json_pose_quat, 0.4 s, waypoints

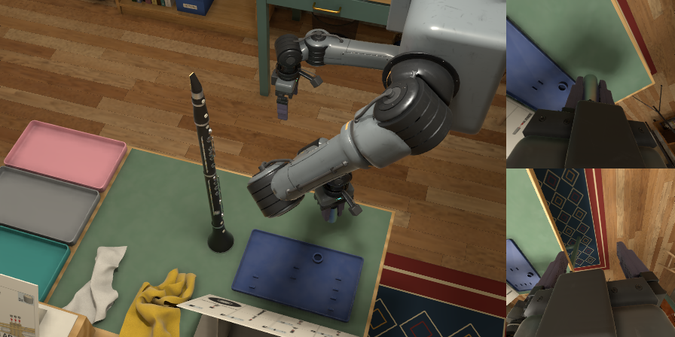R 385 -219 210, 0 0 -100, 0 -100 0, 94. L 180 44 101, 0 -1 -100, -77 -64 1, 29. Base. Camera 53 967 1592, 21 -55 -81, -95 -31 -4
{"right": {"position": [0.385, -0.219, 0.210], "rotation": [0.000, 1.000, 0.000, 0.000], "gripper": 0.094}, "left": {"position": [0.180, 0.044, 0.101], "rotation": [0.003, 0.906, -0.422, 0.001], "gripper": 0.029}, "base": [0.000, 0.000, 0.000]}

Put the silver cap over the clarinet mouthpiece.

{"right": {"position": [0.386, -0.219, 0.210]}, "left": {"position": [0.225, 0.067, 0.241], "rotation": [0.003, 0.907, -0.422, -0.001], "gripper": 0.000}}
